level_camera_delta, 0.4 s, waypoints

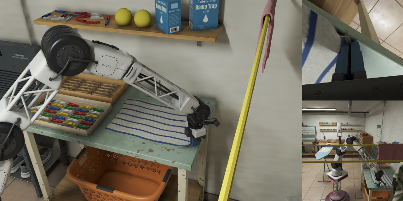R 163 957 1116, 1 100 1, 38 0 -92, 2. Camera 1830, -2 54 84, 100 4 0

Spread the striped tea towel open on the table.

R499495500500500501498
